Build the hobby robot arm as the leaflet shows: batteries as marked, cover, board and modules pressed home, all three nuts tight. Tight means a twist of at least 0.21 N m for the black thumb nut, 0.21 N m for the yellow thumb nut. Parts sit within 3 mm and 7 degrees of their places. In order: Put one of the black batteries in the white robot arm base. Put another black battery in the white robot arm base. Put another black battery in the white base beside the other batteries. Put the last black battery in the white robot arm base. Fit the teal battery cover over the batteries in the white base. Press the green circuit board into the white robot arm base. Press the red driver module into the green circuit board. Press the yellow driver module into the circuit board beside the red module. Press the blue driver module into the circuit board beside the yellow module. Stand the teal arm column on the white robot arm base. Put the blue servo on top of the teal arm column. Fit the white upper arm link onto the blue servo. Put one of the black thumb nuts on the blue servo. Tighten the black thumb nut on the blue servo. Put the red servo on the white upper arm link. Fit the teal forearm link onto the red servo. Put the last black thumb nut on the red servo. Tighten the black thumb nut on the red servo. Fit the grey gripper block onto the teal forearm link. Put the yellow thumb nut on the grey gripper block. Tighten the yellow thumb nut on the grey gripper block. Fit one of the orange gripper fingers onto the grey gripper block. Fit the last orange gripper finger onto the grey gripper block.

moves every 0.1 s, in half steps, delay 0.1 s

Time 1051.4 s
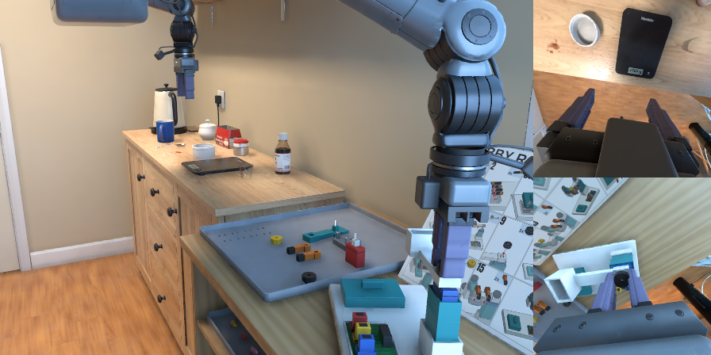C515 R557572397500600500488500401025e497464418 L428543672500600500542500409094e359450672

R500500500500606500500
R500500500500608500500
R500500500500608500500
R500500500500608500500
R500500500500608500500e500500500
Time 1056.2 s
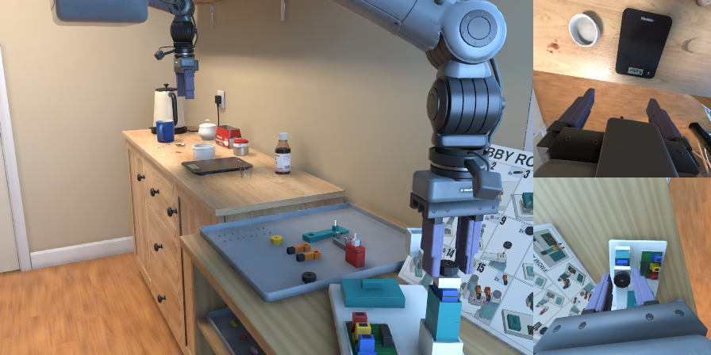C515 R557572397500600500404500472036e496466418 L428543672500600500542500409094e359450672

R500500500500392500500
R500500500500392500500
R500500500500392500500
R500500500500394500500
R500500502500392500500
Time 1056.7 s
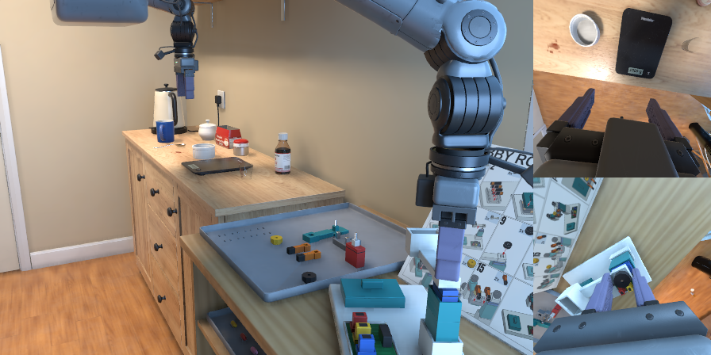C515 R557572397500600501475500403036e497465418 L428543672500600500542500409094e359450672

R500500500500392500500
R500500498500392500500
R500500500500394500500
R500500500500394500500
R500500500500392500500e502486501
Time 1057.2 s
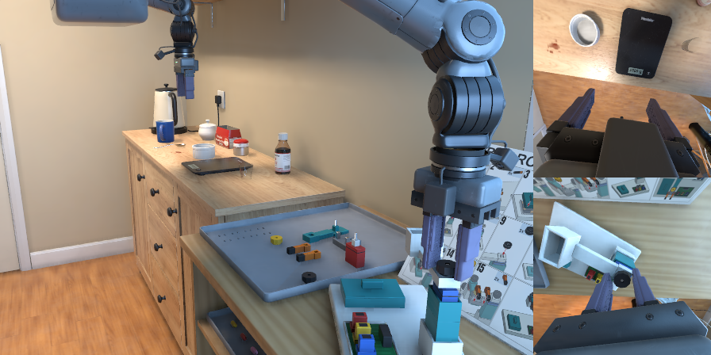C515 R557572397499600500570501428036e497463419 L428543672500600500542500409094e359450672

R500500500500416500464
R500498500500462500500
R498500500500492500500
hold
R500500500500500500500
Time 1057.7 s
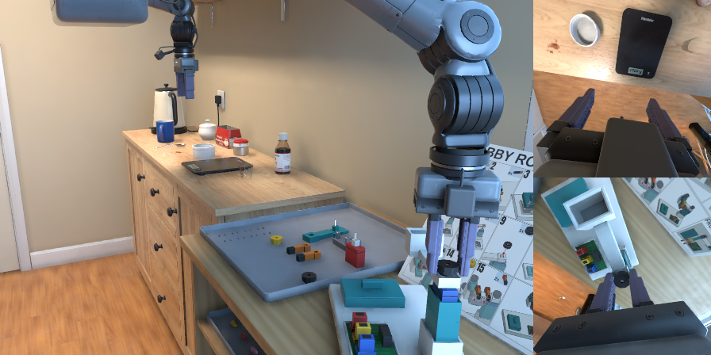C515 R557572397500600500598500479027e498461419 L428543672500600500542500409094e359450672

hold
R500500500500524500500
R500500500500566500500
R500502500500594500500
R500500500500604500500
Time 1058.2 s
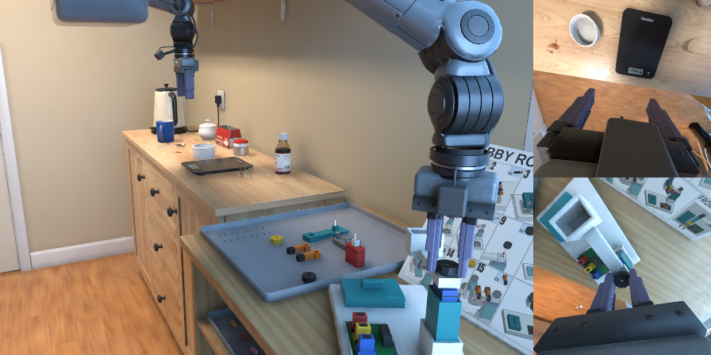C515 R557572397500600500586500449027e498461419 L428543672500600500542500409094e359450672

R500500500500604500500
R500502500500604500500
R498500500500604500500
R498500500500604500500
R498502500502604500500
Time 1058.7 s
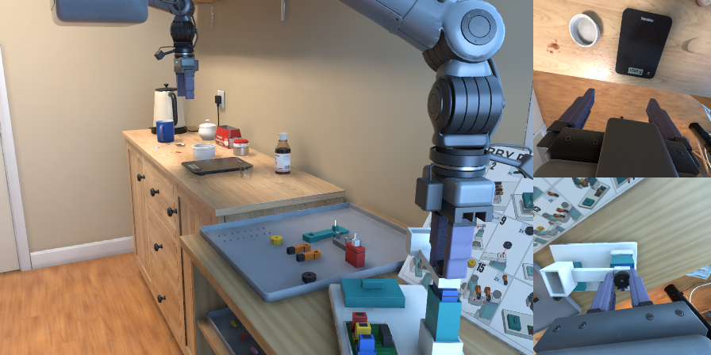C515 R558572397500600500503500400027e497464418 L428543672500600500542500409094e359450671

R500502500502604500500
R500500500500602502500
R500500502500602502500
R499500502500604500500
R498500500500604500500
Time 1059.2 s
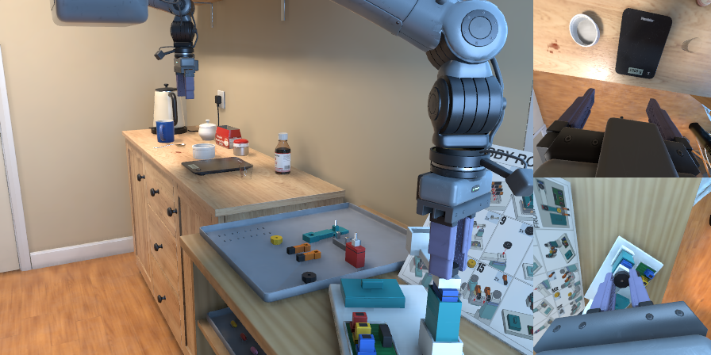C515 R558572397500600500418500442027e496466418 L428543672500600500542500409094e359450672

R500500500502604500500e500500500
R500500502502604500500
R500500502500604500500
R500500502500604500500
R500500500502592500500
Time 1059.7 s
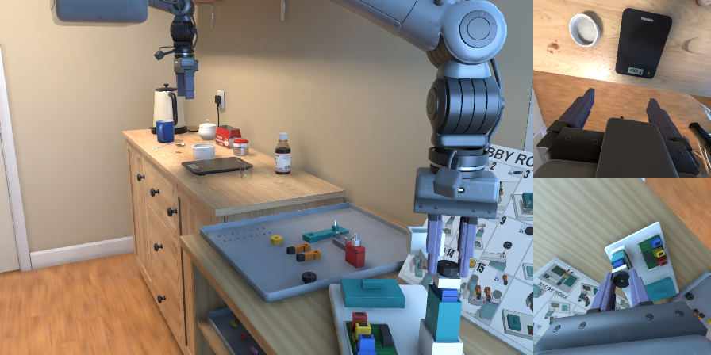C515 R557572397500600499407501538027e495467418 L428543672500600500542500409094e359450672

R500500500502568500500
R500500502502544500500
R500500502500528500500
R500500502500520500500
R500500500502516500500
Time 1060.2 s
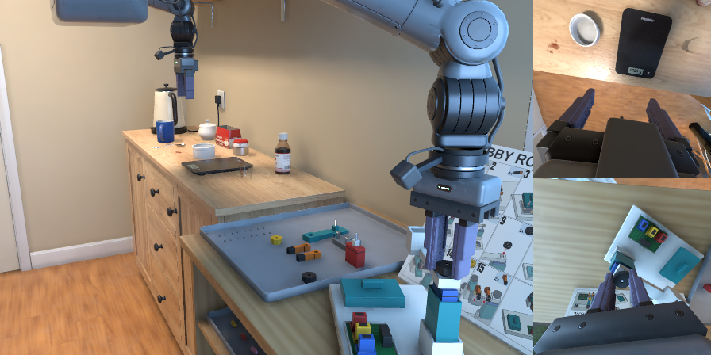C515 R557572397500600499437501578027e495468418 L428543672500600500542500409094e359450672

R500500500502514500500
R500500502500516500500
R500500502500524500500
R500500500502536500500
R500500500502544500500
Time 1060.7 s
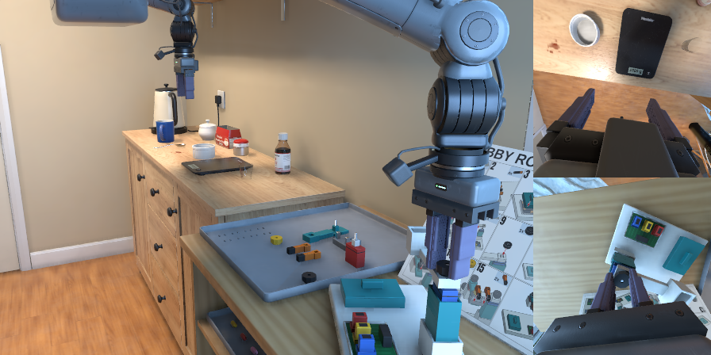C515 R557572397500600499454501589027e495469418 L428543672500600500542500409094e359450672

R500500502500548500500
R500500502500548500500
R500500500502548500500
R500500500502540500500
R500500500500528500500
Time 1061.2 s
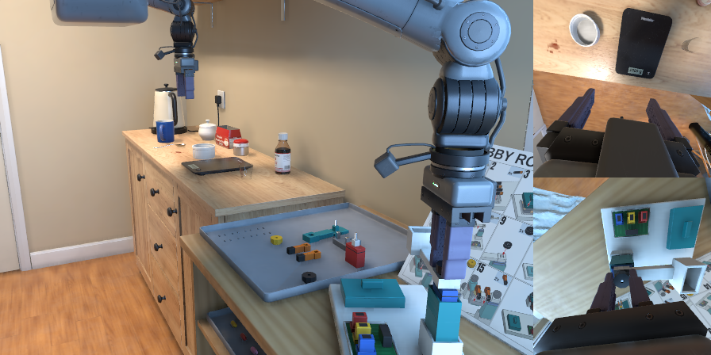C515 R557572397500600500496500600027e495470418 L428543672500600500542500409094e359450672

R500500500500520500500
R500500500500516500500
R500500500500516500500
R500500500500518498500
R500500500500518498500
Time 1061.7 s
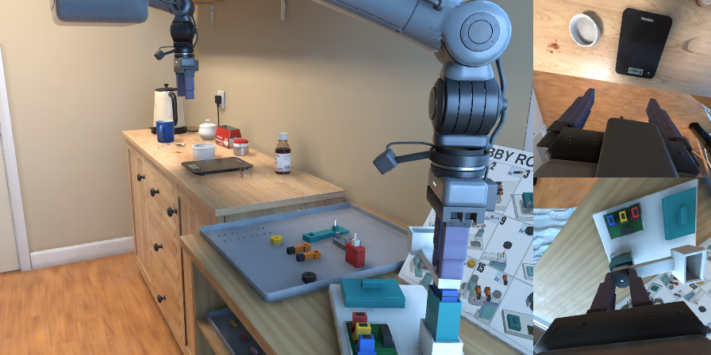C515 R557572397500600499513501599027e495471419 L428543672500600500542500409094e359450672

R500500500502518500500
R502500500500518500500
R500500500500518500500
R500500500500518500500
R500500500500518500500
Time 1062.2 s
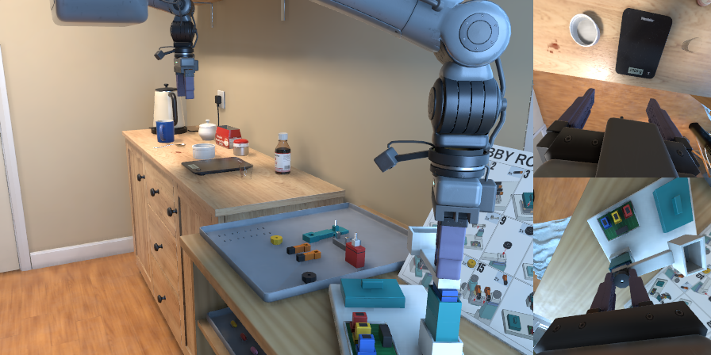C515 R557572397500600499528501596027e495471418 L428543672500600500542500409094e359450672

R500500500500518500500
R500500500500496500500
hold
hold
hold
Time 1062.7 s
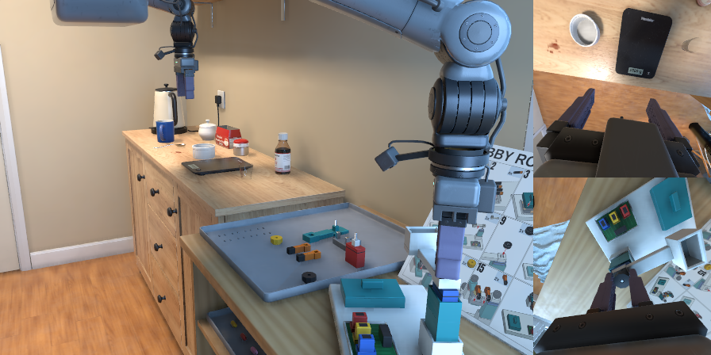C515 R557572397500600499532501595027e495471419 L428543672500600500542500409094e359450672

hold
R500500500500514500500
R500500500500528500500
R500500500500536500500
R500500500500536500500
R500500500500522500500
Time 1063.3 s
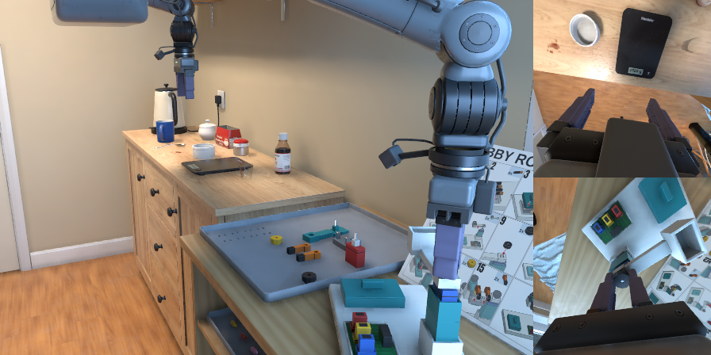C515 R557572397500600500550501586026e495472419 L428543672500600500542500409094e359450672

R500500500500508500500
hold
hold
R500500500500516500500
R500500500500532500500
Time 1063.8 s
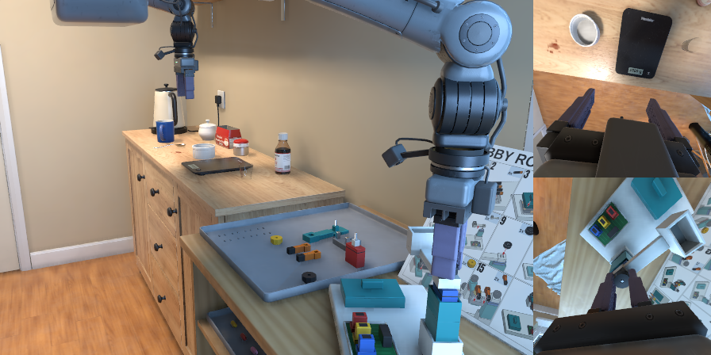C515 R557572397499600500557501582025e495472419 L428543672500600500542500409094e359450672

R500500500500538500500
R500500500500536500500
R500500500500524500500
hold
hold
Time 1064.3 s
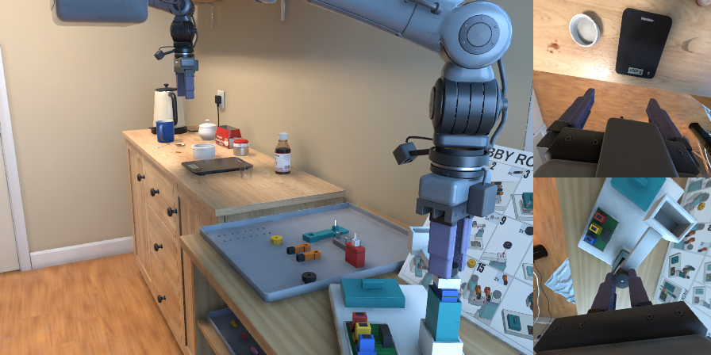C515 R557572397499600500576501565025e495473419 L428543672500600500542500409094e359450672

R500500498500498500500
R500500498500492500510
R500500500498494500509
hold
hold
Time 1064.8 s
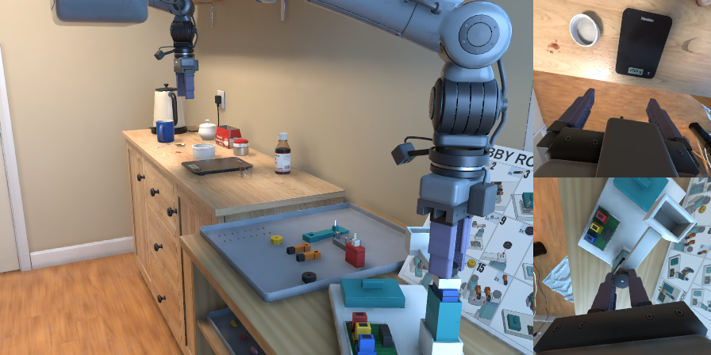C515 R557572397499600499573501568025e495473419 L428543672500600500542500409094e359450672

hold
hold
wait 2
R500478500
R499460504500496500500
R498458517500480500500
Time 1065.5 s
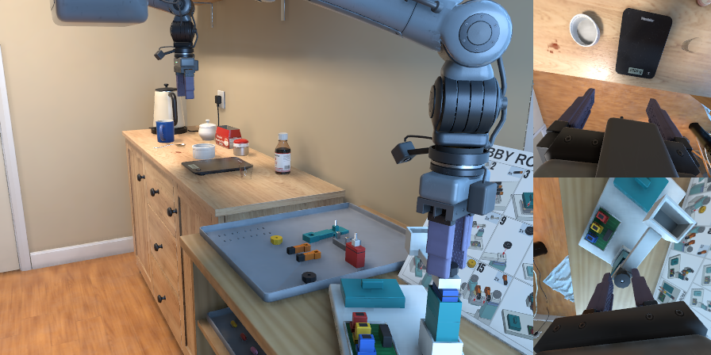C515 R557570397499600499573501568034e494472418 L428543672500600500542500409094e359450672

R493470539502462500500
R489484558502446500500
R488494571500432500500
R488500577500426500500
R486500579500424502500
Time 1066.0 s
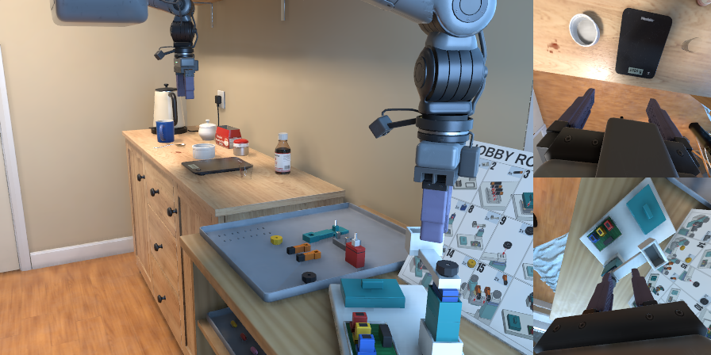C515 R555563409500600499540501592034e489464412 L428543672500600500542500409094e359450672

R486500577500424502500
R486500579502424500500
R486502579502424500500
R486506579500426502500
R488520579500426500500
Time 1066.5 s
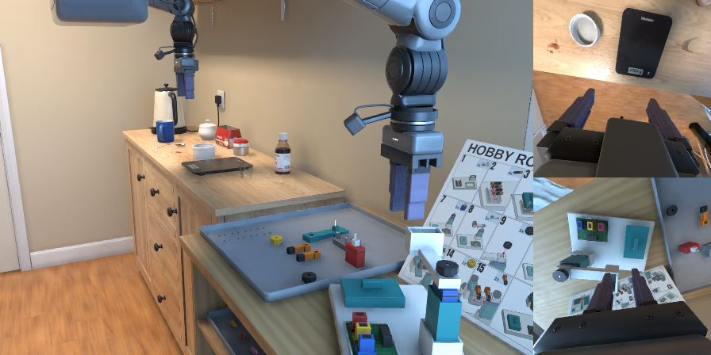C515 R552563431500600500468501595034e488463411 L428543672500600500542500409094e359450672

R488534577500424500500
R486544577500424502500e523526525
R486546579500426500500e524530529
R488546579500426500500
R484550578500424500500
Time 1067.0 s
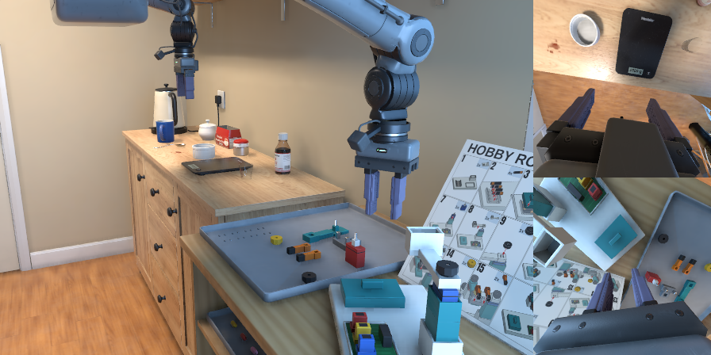C515 R549573453500600500413500550034e493471417 L428543672500600500542500409094e359450672

R486548579502424500500
R488546577500426500500
R489544573500430500500
R487540567500436500500
R491530549500450500500
